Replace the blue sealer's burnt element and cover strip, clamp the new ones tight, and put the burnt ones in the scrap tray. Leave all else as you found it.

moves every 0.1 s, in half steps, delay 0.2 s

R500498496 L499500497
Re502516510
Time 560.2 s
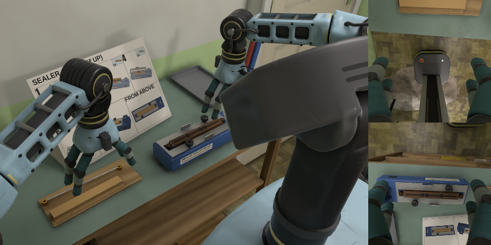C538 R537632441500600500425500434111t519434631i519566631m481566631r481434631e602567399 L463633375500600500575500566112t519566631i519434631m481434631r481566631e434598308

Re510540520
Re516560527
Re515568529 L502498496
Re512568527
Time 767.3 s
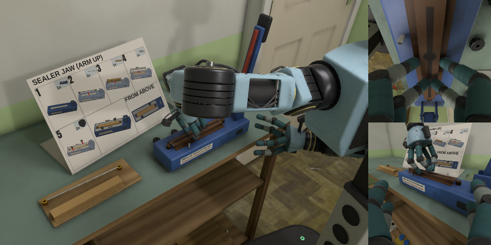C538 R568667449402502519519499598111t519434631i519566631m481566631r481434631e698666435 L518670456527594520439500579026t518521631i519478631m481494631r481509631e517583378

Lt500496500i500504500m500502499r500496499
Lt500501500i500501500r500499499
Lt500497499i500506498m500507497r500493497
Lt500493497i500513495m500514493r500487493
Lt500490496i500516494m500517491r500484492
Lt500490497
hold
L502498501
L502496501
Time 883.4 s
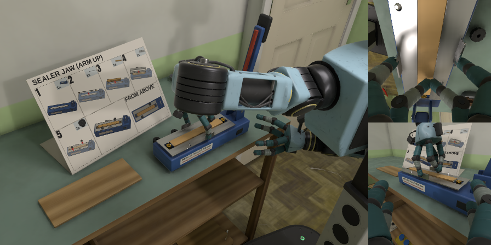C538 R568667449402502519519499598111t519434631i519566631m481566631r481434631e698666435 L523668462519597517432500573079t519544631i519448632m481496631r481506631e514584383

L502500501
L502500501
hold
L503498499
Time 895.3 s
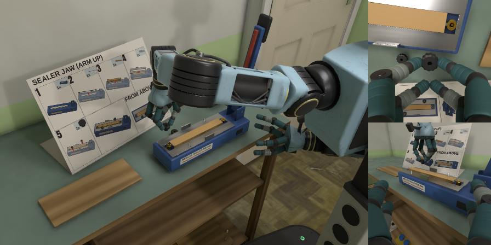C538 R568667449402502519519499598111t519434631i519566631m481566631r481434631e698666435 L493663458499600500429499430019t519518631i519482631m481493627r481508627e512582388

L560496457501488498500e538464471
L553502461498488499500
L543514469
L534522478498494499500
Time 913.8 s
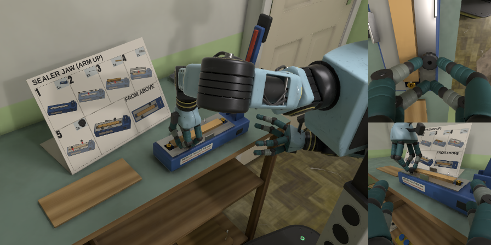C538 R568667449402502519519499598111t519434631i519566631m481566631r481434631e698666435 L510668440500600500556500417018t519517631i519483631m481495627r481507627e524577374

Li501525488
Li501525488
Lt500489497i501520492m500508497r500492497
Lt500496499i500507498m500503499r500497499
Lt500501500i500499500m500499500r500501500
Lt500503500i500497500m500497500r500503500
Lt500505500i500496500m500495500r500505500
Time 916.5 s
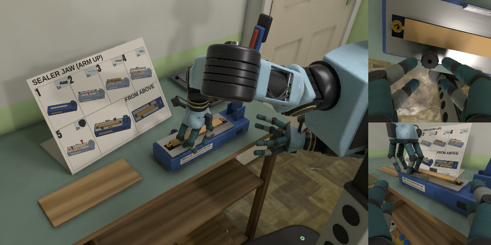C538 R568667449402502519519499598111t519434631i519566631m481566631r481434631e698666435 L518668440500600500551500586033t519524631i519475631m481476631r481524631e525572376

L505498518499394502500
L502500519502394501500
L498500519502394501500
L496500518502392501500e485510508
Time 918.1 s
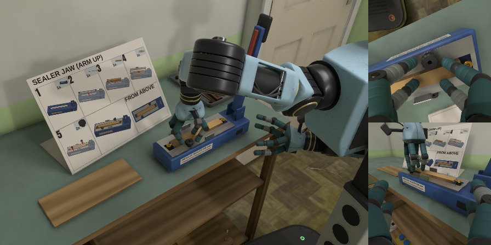C538 R568667449402502519519499598111t519434631i519566631m481566631r481434631e698666435 L512668447500600500406500466033t519524631i519475631m481476631r481524631e520573382

L494498493500428500500
L498498495500462500500
L501498498
hold
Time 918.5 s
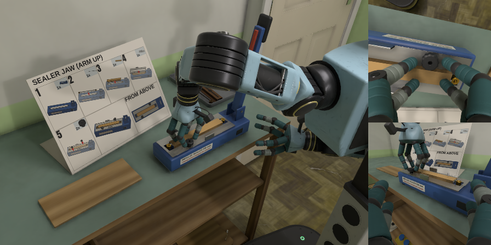C538 R568667449402502519519499598111t519434631i519566631m481566631r481434631e698666435 L510668445500600500435500424033t519524631i519475631m481476631r481524631e521571383

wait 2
Lt500490500i500510500m500510500r500495500
hold
Lt500495500i500505500m500504500r500495500
Lt500501500i500499500m500504500r500495500
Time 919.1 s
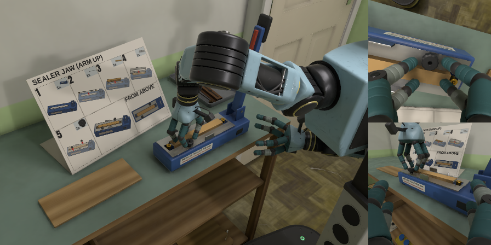C538 R568667449402502519519499598111t519434631i519566631m481566631r481434631e698666435 L510668445500600499438499422029t519522631i519477631m481478631r481523631e521570383

L503500503500514500500r500495499
L508500506500542500500t500492497i500510497m500508497r500492497
L510500507500566500500t500486495i500519493m500515494r500485494
L512498508500580500500t500482493i500525490m500520490r500481491
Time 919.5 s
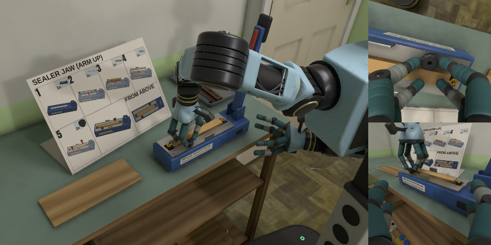C538 R568667449402502519519499598111t519434631i519566631m481566631r481434631e698666435 L510668445500600499436499423024t519520632i519480631m481485631r481517631e521570383

L514498509500584500500i500523490
L514498509500586500500m500510495r500490495e494516493
L515498507500586500500
L515498505500586500500
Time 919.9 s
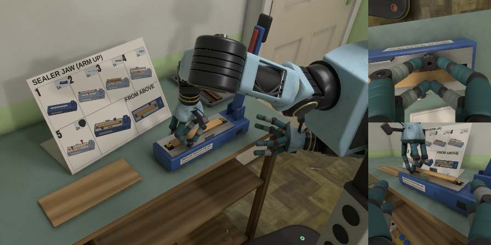C538 R568667449402502519519499598111t519434631i519566631m481566631r481434631e698666435 L512668446500600500410499456019t519518631i519483631m481495627r481507627e520572382

L516498503500586500500
L516498503500584500500
L515498500500584500500
L517498497500586500500
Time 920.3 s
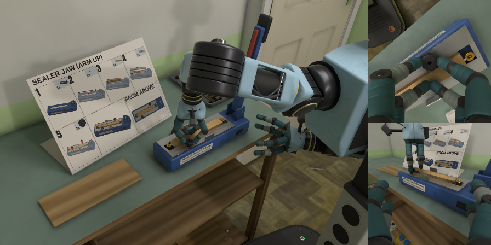C538 R568667449402502519519499598111t519434631i519566631m481566631r481434631e698666435 L514668447499600500400499505019t519518631i519483631m481495627r481507627e520574381

L517498497500586500500
L516500494498586499500
L515500492498586499500
L513500491498586499500
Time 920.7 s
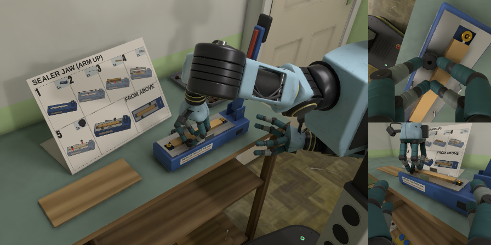C538 R568667449402502519519499598111t519434631i519566631m481566631r481434631e698666435 L516668446499600500415499553018t519517630i519483631m481495627r481507627e520574380

L511500490501584498500
L510500487501584498500
L509500486501584498500
L506502487498586499500t499488496i501519492m500507497r500494497
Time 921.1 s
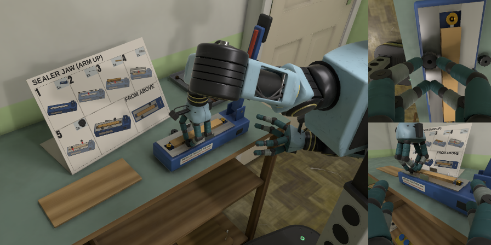C538 R568667449402502519519499598111t519434631i519566631m481566631r481434631e698666435 L518668445499600500452500587017t519516630i519483631m481495627r481507627e521574379

L504502486498586499500t499493498i501513495m500501500r500499500
L504502486498586499500t499496499i501509497m500496501r500504501
L502502486500586500500
L500502487500586500500
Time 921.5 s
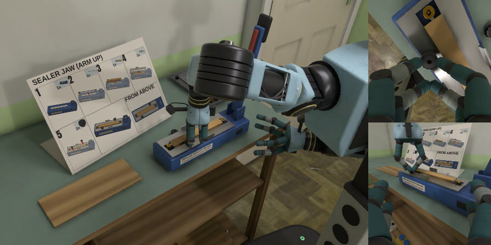C538 R568667449402502519519499598111t519434631i519566631m481566631r481434631e698666435 L518668442500600500500500600018t519516630i519482631m481495627r481507627e523573378

L497502488498584499500t500494499i501512496m500501500r500499500
L496500489498584499500t500493498i501514495m500503499r500497499
L494500489498584499500t500492498i501515495m500505499r500496499
L493502490498586499500t499491497i501516494m500505498r500495498
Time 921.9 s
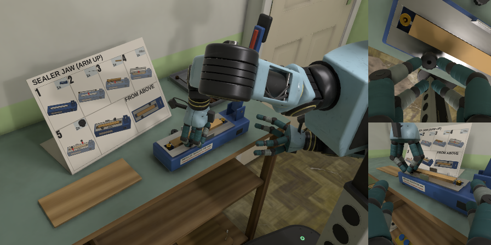C538 R568667449402502519519499598111t519434631i519566631m481566631r481434631e698666435 L518668440499600500548500587019t519517631i519482631m481492628r481510628e525572376

L491502491498586499500i501518493m500505498r500495498
L491502491498586499500t499490497i501519493m500505498r500494498e502510490
L490500493498586499500t500489496i501520492m500506497r500493497
L489500495500586500500i501521491m500507496r500492496
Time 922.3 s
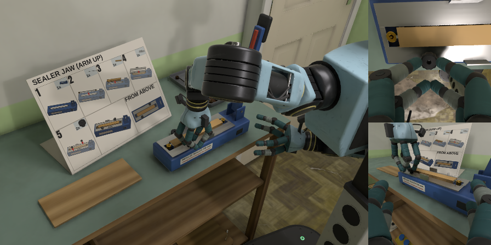C538 R568667449402502519519499598111t519434631i519566631m481566631r481434631e698666435 L516668438499600500585501553018t519516630i519482631m481495627r481508627e526572375

L488502497500586500500
L487502499498586499500
L487502500498586499500t500493499i501515495m500501500r500499500
L488502503498584499500t500496500i501510497m500497502r500504502
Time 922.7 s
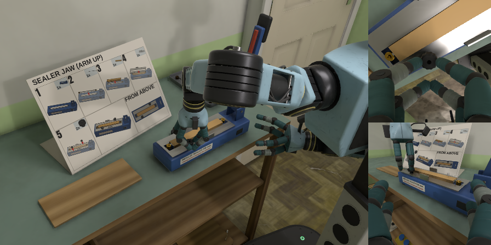C538 R568667449402502519519499598111t519434631i519566631m481566631r481434631e698667436 L514668438499600500600501505017t519516630i519482631m481495627r481507627e527573373

L487502505500584500500
L489502506500586500500
L490504508500586500500t500494498i501512496m500501499r500499499
L490504511497586501500t500493497i501513495m500502498r500497498
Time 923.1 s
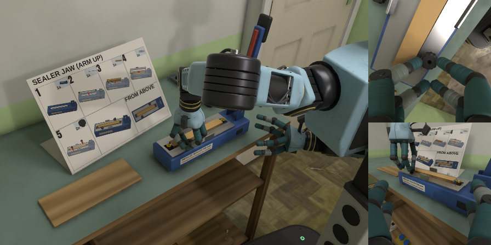C538 R568667449402502519519499598111t519434631i519566631m481566631r481434631e698666436 L512668438500600500590500457019t519517631i519482631m481493628r481509629e526575373

L493502510497570501500t499492497i501514495m500504498r500496498
L495502506499544502500t499491497i501515494m500504498r500496498
Lt500490497i501517494m500504498r500495498
Lt500489496i501518493m500505497r500494497
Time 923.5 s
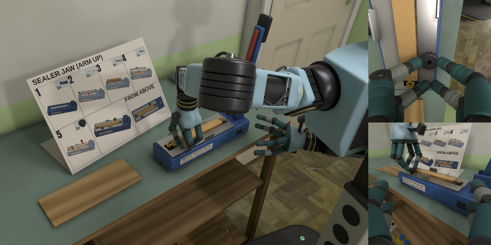C538 R568667449402502519519499598111t519434631i519566631m481566631r481434631e698666436 L510668439500600500559500419018t519517631i519482631m481494627r481508628e524577374

hold
hold
L502500501500500500500
hold
Lt500491497i500516494m500503499r500497499
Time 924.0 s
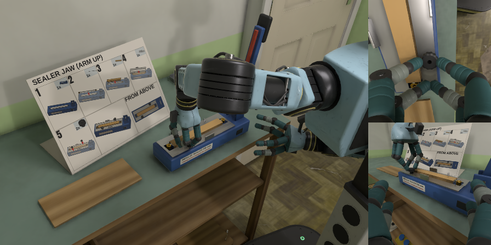C538 R568667449402502519519499598111t519434631i519566631m481566631r481434631e698666436 L510668440500600500551500414017t519517631i519483631m481495627r481507627e524577374

Lt500496499i500509497m500497502r500503502
L502500501500500500500
hold
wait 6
Lt500496499i500507498
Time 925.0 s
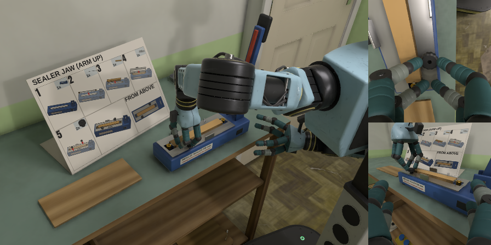C538 R568667449402502519519499598111t519434631i519566631m481566631r481434631e698666436 L510667440500600500551500414020t519518631i519481631m481492629r481510629e524577374

Lt500498500i500503499
Lt500501500i500499500m500499500r500501500
Lt500503500i500497500m500497500r500503500
Lt500505500i500495500m500495500r500505500
Lt500507500i500493500m500488502r500510502
L502498501t500504500i500495500m500488502r500510502
Li500498500m500490502r500509502
L502498501500496500500m500494501
L504500495499466502500i500501500m500496501
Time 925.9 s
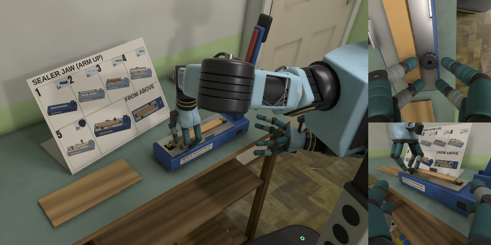C538 R568667449402502519519499598111t519434631i519566631m481566631r481434631e698667436 L510668440500600500551500414033t519524631i519475631m481483630r481518630e524577374

L509500491499432502500r500502500
L512500488499406502500
L516500490500396500500
L517500492500394500500
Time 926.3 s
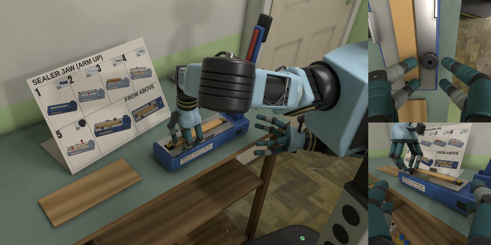C538 R568667449402502519519499598111t519434631i519566631m481566631r481434631e698666436 L510668439500600500564500423033t519524631i519476631m481477631r481523631e524576374

L520500496500392500500
L520498496500392500500
L520498500500392500500
L519498502500394500500
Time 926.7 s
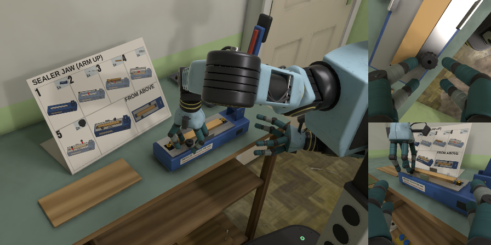C538 R568667449402502519519499598111t519434631i519566631m481566631r481434631e698666436 L513668438500600499597500475032t519524631i519476631m481476631r481524631e526573374

L518500504500394500500e500496504
L516498508500394500500
L515500511500392500500
L514500513500392500500
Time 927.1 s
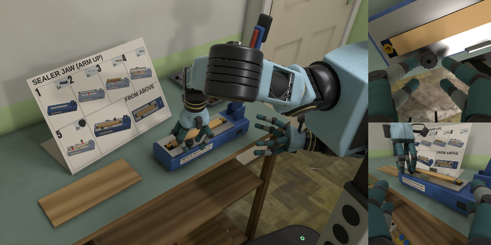C538 R568667449402502519519499598111t519434631i519566631m481566631r481434631e698667436 L516668438500600499593500537032t519524631i519476631m481476631r481524631e527571375

L512500517499392502500
L512500517501394503500
L509498518502394501500
L505498518502394501500
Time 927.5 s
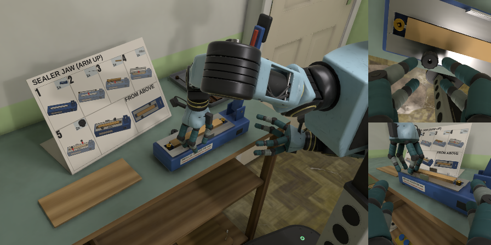C538 R568667449402502519519499598111t519434631i519566631m481566631r481434631e698667436 L518668440500600499553500585032t519524631i519476631m481476631r481524631e525571377

L501498518500392500500e486508511
L499500517500392500500
L496500518500392500500
L495500515500392500500
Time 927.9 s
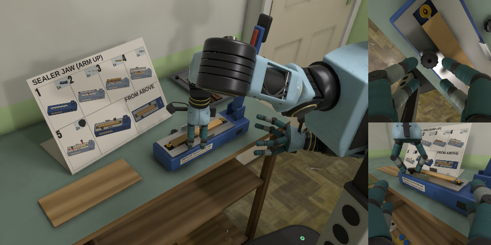C538 R568667449402502519519499598111t519434631i519566631m481566631r481434631e698667436 L519668443500600500493500600032t519524631i519476631m481476631r481524631e523571379

L491498514500394500500
L490498511500394500500
L489500510499394502500
L487500509499392502500
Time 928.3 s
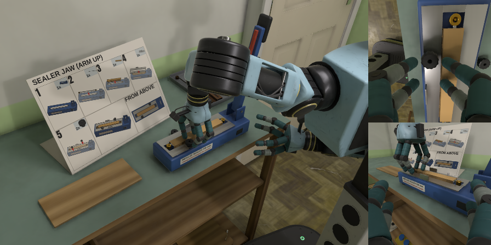C538 R568667449402502519519499598111t519434631i519566631m481566631r481434631e698667436 L517668445500600500435500576032t519524631i519476631m481476631r481524631e521572381

L486500507501392503500
L485498504502392501500
L484498501502394501500e499496502
L486498498500394500500
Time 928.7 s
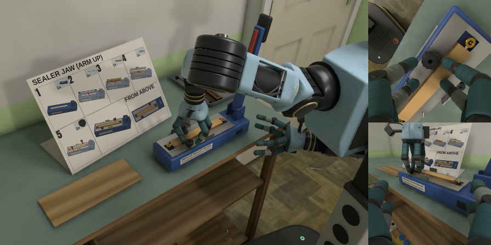C538 R568667449402502519519499598111t519434631i519566631m481566631r481434631e698667436 L515668447500600499403500523032t519524631i519476631m481476631r481524631e520572383

L485498495500394500500
L485498493500394500500
L486498491500396500500
L493498492500424500500
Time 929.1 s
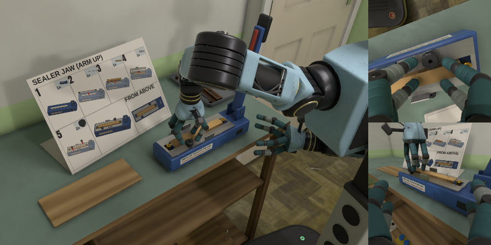C538 R568667449402502519519499598111t519434631i519566631m481566631r481434631e698666435 L512668447500600500408500461032t519524631i519476631m481476631r481524631e520571384

hold
hold
hold
hold
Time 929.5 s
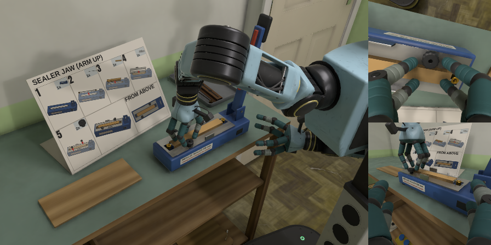C538 R568667449402502519519499598111t519434631i519566631m481566631r481434631e698666435 L510668446500600500436500423032t519524631i519476631m481476631r481524631e522568384

L501500498499500502500
hold
hold
L503498499500500500500
hold
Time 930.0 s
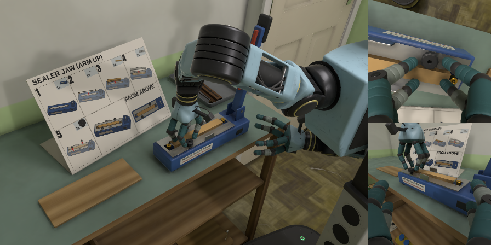C538 R568667449402502519519499598111t519434631i519566631m481566631r481434631e698666435 L510668445500600499438499422032t519524631i519476631m481476631r481524631e522568384

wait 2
Lt500495500i500510500m500505500r500490500
hold
Lt500495500i500505500m500505500r500495500
Lt500495500i500499500m500505500r500496500
Lt500499500i500502499m500503500r500499500
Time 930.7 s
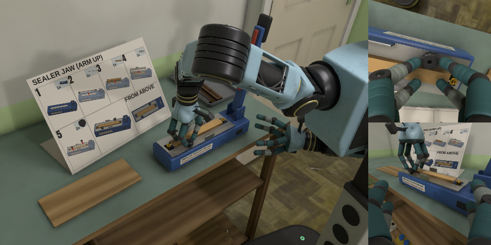C538 R568667449402502519519499598111t519434631i519566631m481566631r481434631e698666435 L510668445500600500438499422023t519520631i519481632m481480631r481517631e522568384

Lt500494498i500512496m500508497r500491497
Lt500490495i500521492m500515493r500484493
Lt500487495i500523491m500517492r500482492
L504500502500516500500
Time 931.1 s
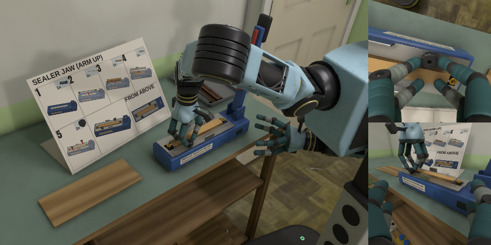C538 R568667449402502519519499598111t519434631i519566631m481566631r481434631e698666435 L510668445500600499438499422021t519518631i519481631m481486630r481512630e522568384

L505500504500542500500t500487496i500522491r500491496
L508500506500566500500t500492497i500516494m500503499r500497499
L512502508500580500500t500496499i500510497m500497501r500503501
L515502507500586500500
